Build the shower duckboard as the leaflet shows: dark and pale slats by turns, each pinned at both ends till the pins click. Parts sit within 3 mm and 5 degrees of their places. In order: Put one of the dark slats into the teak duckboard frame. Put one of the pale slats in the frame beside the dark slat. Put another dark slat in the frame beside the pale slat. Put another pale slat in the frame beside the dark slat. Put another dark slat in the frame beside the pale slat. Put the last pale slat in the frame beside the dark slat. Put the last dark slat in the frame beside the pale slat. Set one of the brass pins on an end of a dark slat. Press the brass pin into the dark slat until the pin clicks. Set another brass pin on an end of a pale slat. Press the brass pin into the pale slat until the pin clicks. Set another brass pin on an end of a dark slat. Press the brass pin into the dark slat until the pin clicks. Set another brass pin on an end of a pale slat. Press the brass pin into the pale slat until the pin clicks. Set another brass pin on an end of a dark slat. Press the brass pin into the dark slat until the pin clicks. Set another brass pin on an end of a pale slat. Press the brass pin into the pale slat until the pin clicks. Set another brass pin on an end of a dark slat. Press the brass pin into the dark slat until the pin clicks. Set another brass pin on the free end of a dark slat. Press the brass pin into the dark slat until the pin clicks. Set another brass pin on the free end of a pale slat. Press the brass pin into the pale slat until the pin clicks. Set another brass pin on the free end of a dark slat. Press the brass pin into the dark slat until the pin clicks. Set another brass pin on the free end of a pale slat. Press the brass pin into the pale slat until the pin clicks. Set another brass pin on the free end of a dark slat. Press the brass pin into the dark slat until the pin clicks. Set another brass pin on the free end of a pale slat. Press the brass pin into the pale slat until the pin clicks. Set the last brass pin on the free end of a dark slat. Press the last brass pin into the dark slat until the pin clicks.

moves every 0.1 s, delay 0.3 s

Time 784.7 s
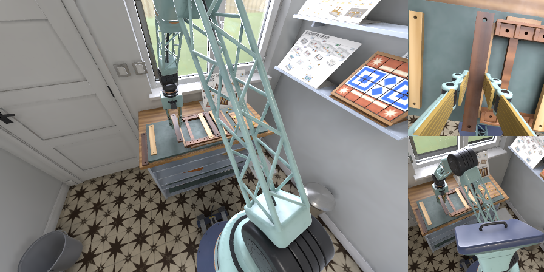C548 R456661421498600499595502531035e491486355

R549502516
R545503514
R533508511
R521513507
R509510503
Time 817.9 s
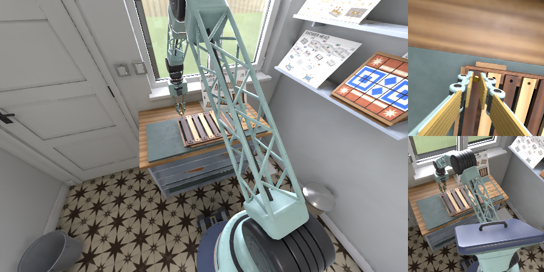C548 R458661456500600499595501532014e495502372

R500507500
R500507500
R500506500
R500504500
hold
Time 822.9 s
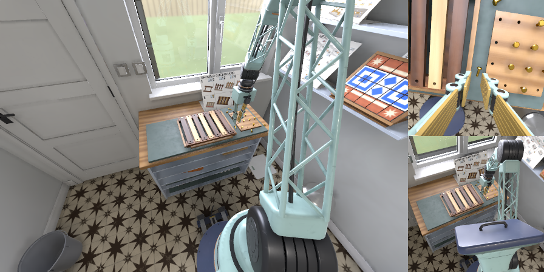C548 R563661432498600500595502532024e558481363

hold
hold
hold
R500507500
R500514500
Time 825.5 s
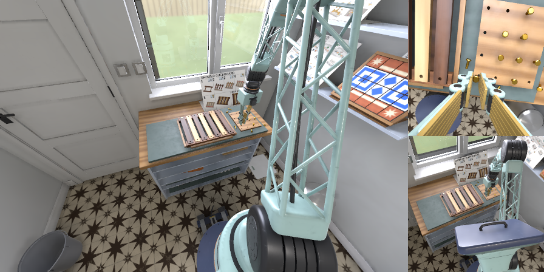C548 R569661431500600500595500531014e561481363

R450501514
R450501514
R450500514
R450500514
R451500514
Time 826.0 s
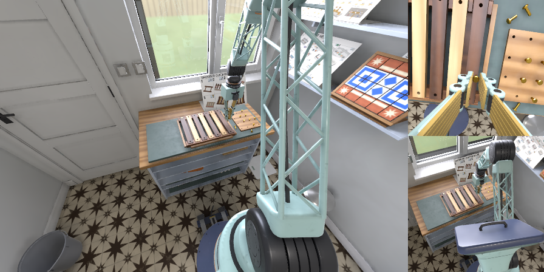C548 R543658439501600499595499531014e545482365

R451501514
R450501515
R450501515
R451500514
R451501514
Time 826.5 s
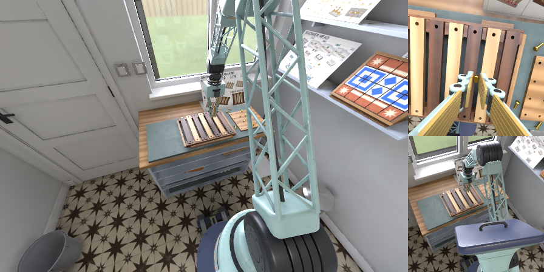C548 R518658446501600499595499531014e529486368

R451501514
R451501514
R454501514
R458501513
R467505509
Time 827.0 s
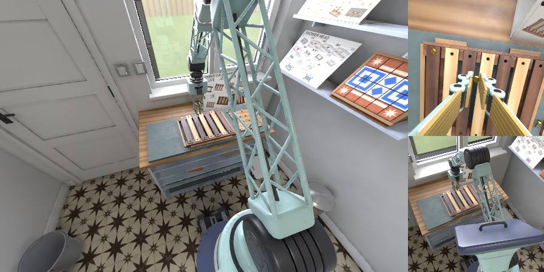C548 R491658454501600499595499531014e513494372

R477508507
R489506503
R498502501
hold
hold
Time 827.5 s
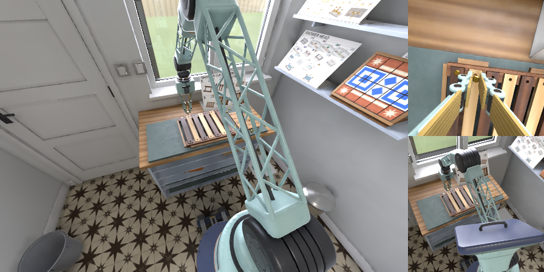C548 R470660460501600499595499531014e502502375

hold
R500500500
R500502499
R501505496
R502507496
R501507498
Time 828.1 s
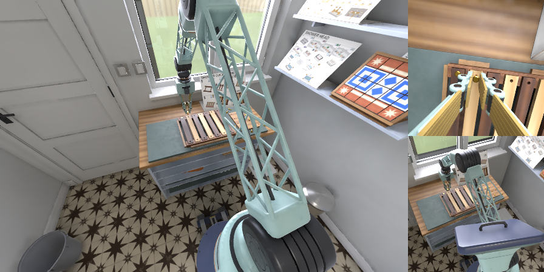C548 R470661460500600500595500531014e502501375

R500506500
R500506500
R500506500
R500507500
R500505500
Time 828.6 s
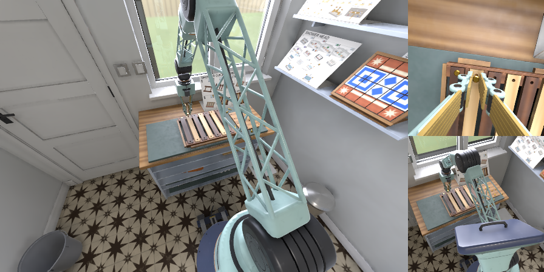C548 R470664459500600499595500531014e502502375

hold
R500501500
hold
hold
R500501500500500500510
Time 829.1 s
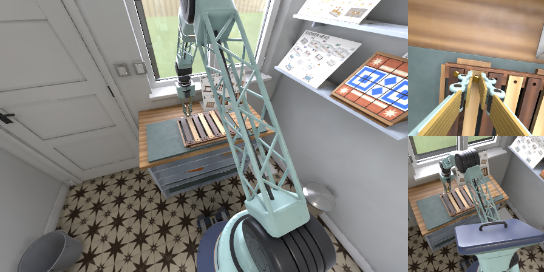C548 R470666459500600500595500531014e501504376

R500501500500500500509
hold
hold
hold
hold
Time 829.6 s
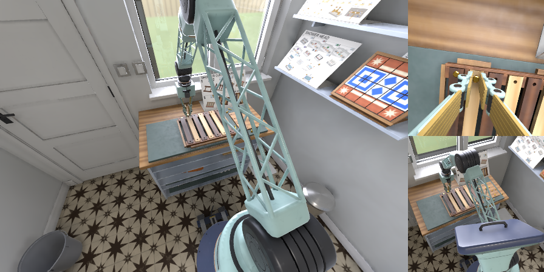C548 R470666459500600499595500531014e501504376

R499497500
R497490499
R493488498
R489493497
R489501497
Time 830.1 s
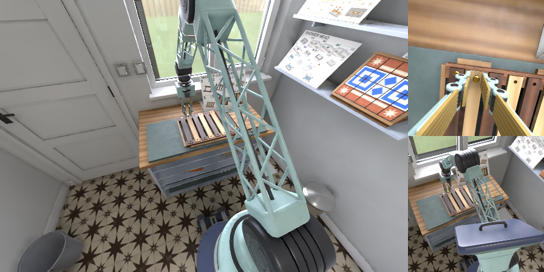C548 R470666459500600499595500531023e501504376

R494506498
R499508499
R500509500
R500510500
R500512500
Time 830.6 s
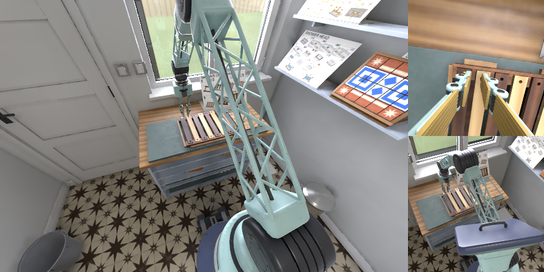C548 R466664458500600500595500531023e499503375

R500512499
R500515499
R500514499
hold
hold
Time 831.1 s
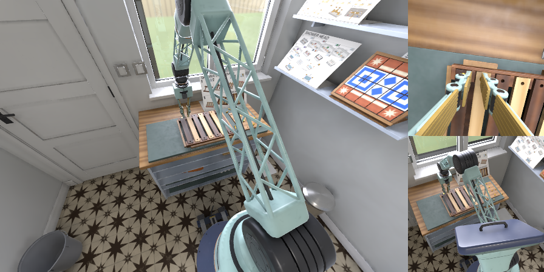C548 R466668458500600500595500531023e498505376

R503494499
R509481500
R526477501
R542484502
R552493503
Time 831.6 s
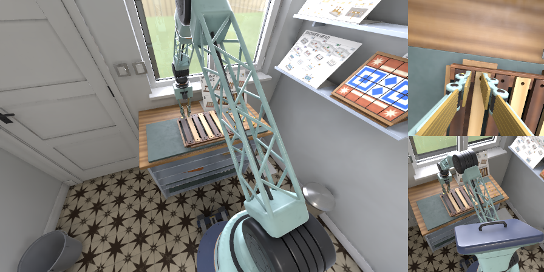C548 R467667457501600500595500531023e499505376

R553497503
R553500502
R553500503
R553500503
R553500503
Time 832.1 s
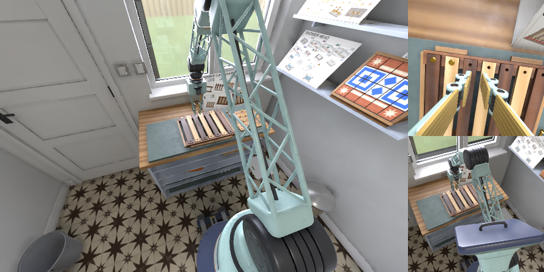C548 R491661459499600500595501531023e513497374

R553500502
R554500502
R553500502
R553500503
R553500503
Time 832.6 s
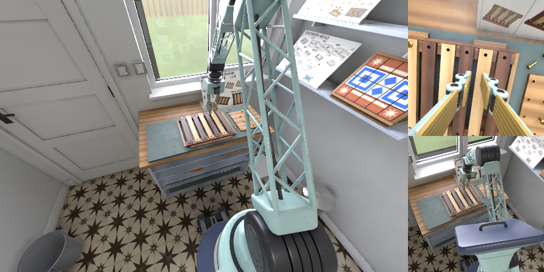C548 R521661460498600500595502531023e530495376

R553500503
R553500503
R552500503
R550501502
R545503502
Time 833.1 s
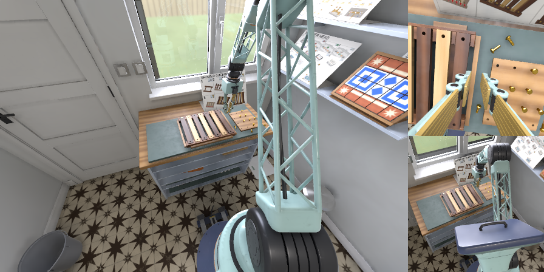C548 R550661461498600499595502531023e548494377

R534508502501500498500
R522511501
R510508500
hold
hold
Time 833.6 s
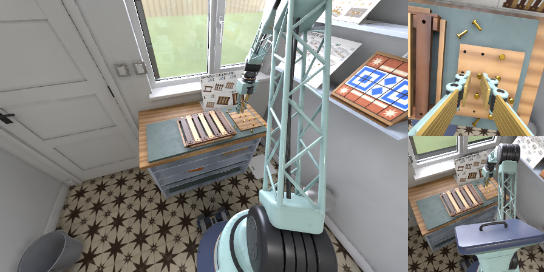C548 R574663462499600500595501531023e563497378

hold
R500507500
R500514500
R500516501
R500512500
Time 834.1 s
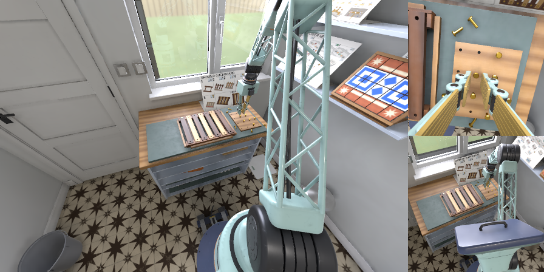C548 R575665463500600500595500531023e564498379

R500509500
R500507500
hold
hold
R500500500500500500476
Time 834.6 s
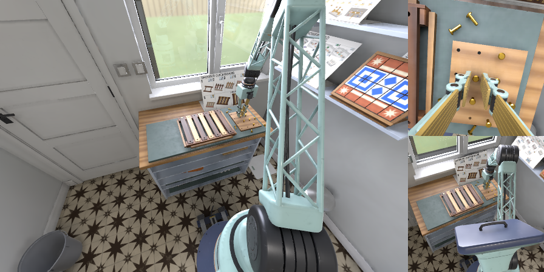C548 R575672463500600500595500531023e564502382

R500500500
hold
hold
hold
hold
hold
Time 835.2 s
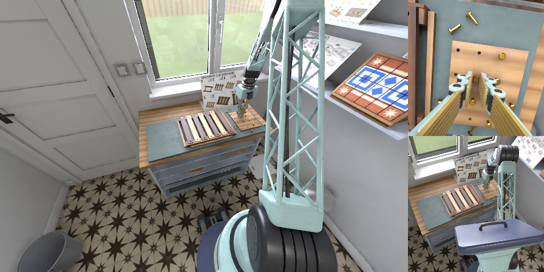C548 R575672463500600500595500531015e564502382

hold
R500494500
R499486500
R495476499
R489471500
R474475500
R459485501
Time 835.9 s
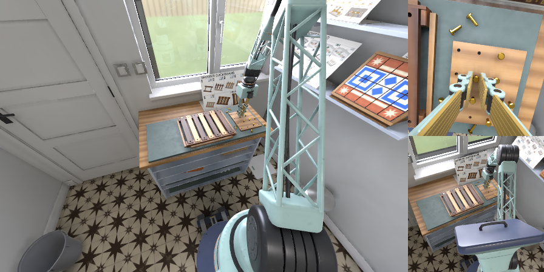C548 R575669463500600500595500531014e564500380

R451494501
R450498501
R450500501
R449501501
R449500500
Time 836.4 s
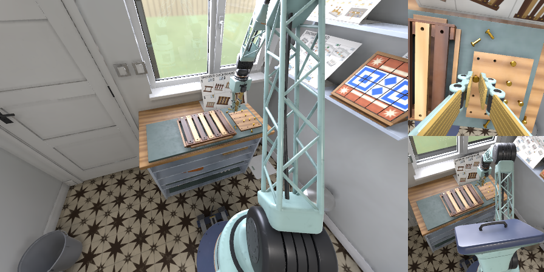C548 R559658463501600500595499531014e553494376

R450500501
R450500501
R450500501
R450500501
R450500500
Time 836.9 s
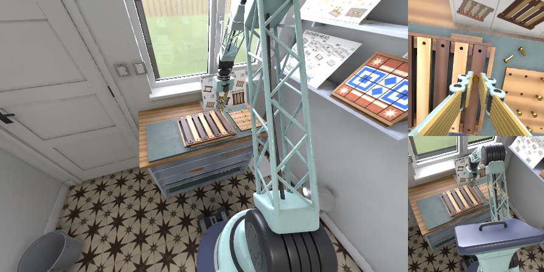C548 R531658463501600500595499531014e537494376

R449500500
R450500501
R453501501
R457502501
R467505500
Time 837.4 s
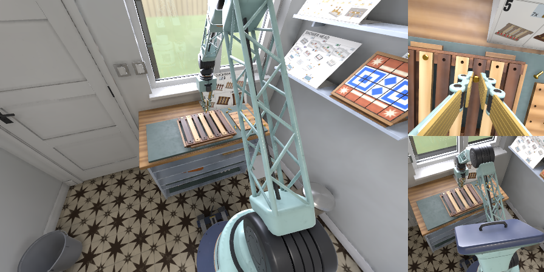C548 R506658464501600500595499531014e521497376

R477507501
R489505500
R497502500
hold
hold
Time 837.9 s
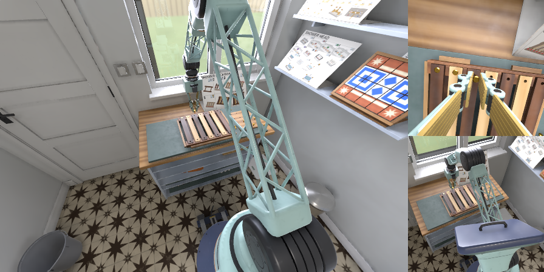C548 R482660464501600500595499531014e508501377

R501503497
R501506495501500499500
R501507496
R500506499
R500506500
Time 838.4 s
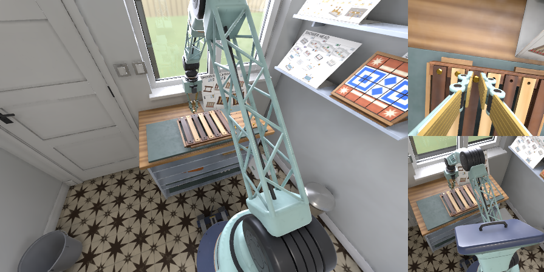C548 R481661464500600500595500531014e508501377

R500507500
R500506500
R500506500
R500504500
hold
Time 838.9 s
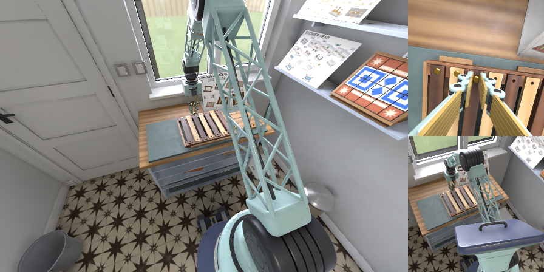C548 R482665463501600501595499531014e508503378

hold
R500501500500500500510
hold
hold
hold
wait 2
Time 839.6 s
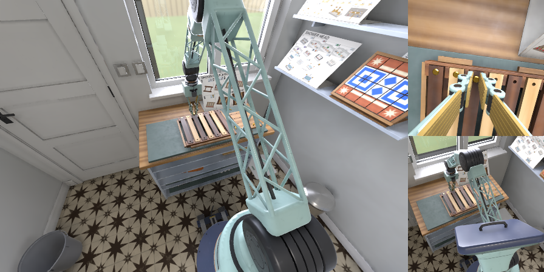C548 R482666463501600501595499531016e507503378

R501496501
R504490501
R508489502
R511494504
R510501504
R506506502
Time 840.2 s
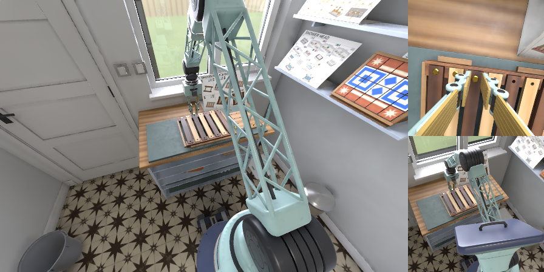C548 R482666463501600501595499531024e508502377

R501508500
R499509500
R500510500
R500511500
R500512500
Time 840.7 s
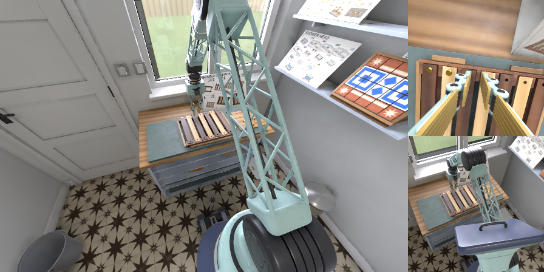C548 R486665464501600501595499531024e511503378

R500515500
R500513500
R500509500500500499500
R500508500
hold
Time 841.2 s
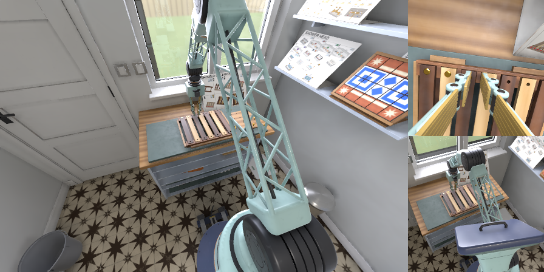C548 R486669464500600501595500531024e510505380

hold
R503494499
R509482498
R525478495
R540484494
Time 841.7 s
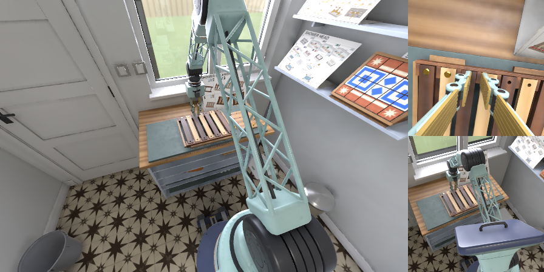C548 R486669465500600500595500531024e510505381

R549492493
R551497491
R551500491
R551500492
R551499492499500499500
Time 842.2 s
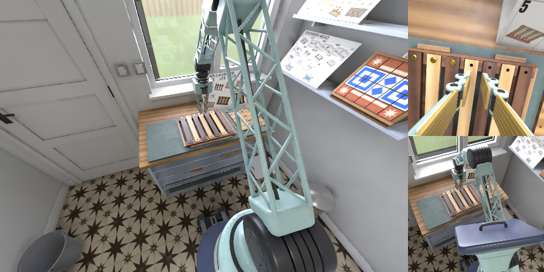C548 R502661462501600501595499531024e520496376

R552500491
R551501492
R551500491499500499500
R551499492
R551500492
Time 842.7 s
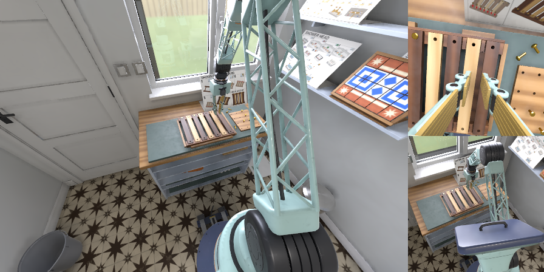C548 R530661457500600501595500531024e537492374

R550500491
R550500491
R549501492
R544503493
R532508495499500499500
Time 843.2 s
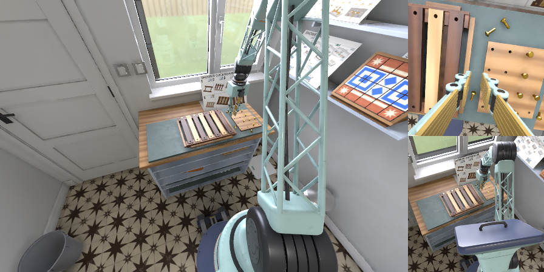C548 R559661452499600500595501532024e554489372

R521511496
R510509499
hold
hold
hold
